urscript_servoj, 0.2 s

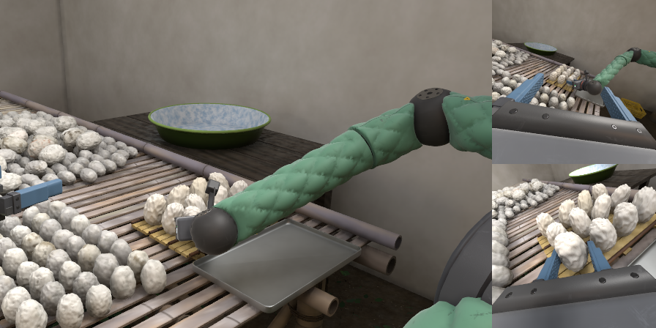R joints 88 5 -113 88 -160 87 114, 895 157 68, 91 -19 -36, -21 -98 0, 50. L joints 5 48 26 112 116 -65 136, 669 517 304, 58 -81 -7, -81 -58 1, 110. Torso joints 580. Camera -47 557 561, 83 -46 -32, -48 -88 4
servoj([1.5424, 0.0903, -1.9794, 1.5423, -2.7941, 1.5140, 1.9928]) # right
rq_move(139) # right
servoj([0.0886, 0.8370, 0.4506, 1.9539, 2.0194, -1.1397, 2.3756]) # left
rq_move(0) # left
set_torso([0.580])

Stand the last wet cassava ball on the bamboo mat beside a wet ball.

servoj([1.5479, 0.0881, -1.9874, 1.5431, -2.7883, 1.5116, 1.9991]) # right
rq_move(143) # right
servoj([0.0906, 0.8390, 0.4507, 1.9544, 2.0200, -1.1394, 2.3783]) # left
set_torso([0.578])
